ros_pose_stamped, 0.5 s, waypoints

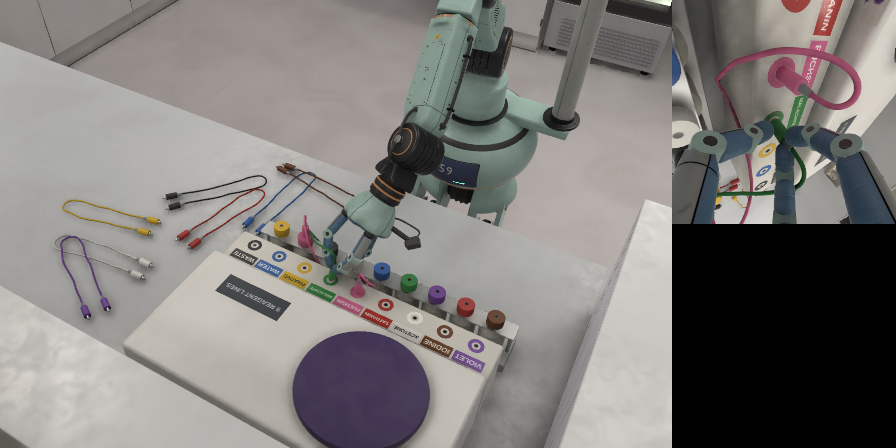R 675 4 150, 59 -27 -76, 69 -32 65, 11, tips 0 -20 147, 9 5 144, -8 6 144. Base. Camera 1360 392 1027, -62 -35 -70, -50 86 1
pose: {position: {x: 0.6750, y: 0.0041, z: 0.1498}, orientation: {x: 0.790, y: 0.505, z: 0.188, w: 0.291}}
gripper: {position: 0.0107}
thumb: {thumb_x: 0.0000, thumb_y: -0.0196, thumb_z: 0.1468}
index: {index_x: 0.0091, index_y: 0.0048, index_z: 0.1441}
middle: {middle_x: -0.0084, middle_y: 0.0058, middle_z: 0.1437}
base: {forward: 0.0000, left: 0.0000, turn_left: 0.000}

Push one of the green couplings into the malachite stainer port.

pose: {position: {x: 0.6807, y: 0.0009, z: 0.1421}, orientation: {x: 0.792, y: 0.506, z: 0.185, w: 0.288}}
gripper: {position: 0.0000}
thumb: {thumb_x: 0.0000, thumb_y: -0.0198, thumb_z: 0.1468}
index: {index_x: 0.0002, index_y: -0.0003, index_z: 0.1394}
middle: {middle_x: 0.0008, middle_y: 0.0010, middle_z: 0.1390}
base: {forward: -0.0002, left: 0.0002, turn_left: 0.000}
